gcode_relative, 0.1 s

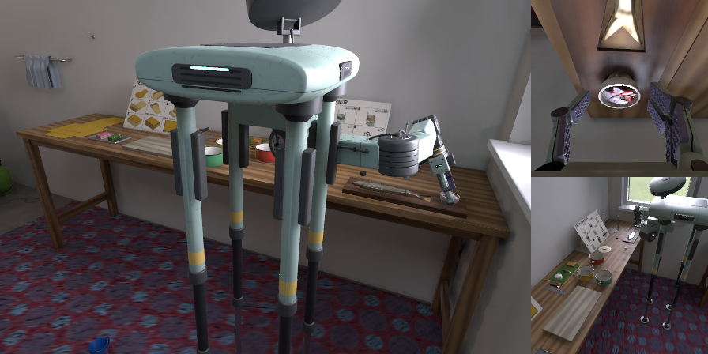R 438 -507 52, 0 -46 -89, 100 0 0, 85. Base. Camera -756 -339 548, 84 37 -40, 41 -91 2

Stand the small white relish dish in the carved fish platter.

G91 G1 X0.2 Y5.0 Z10.6 A0.3 B-0.2 C0.0 S84.7
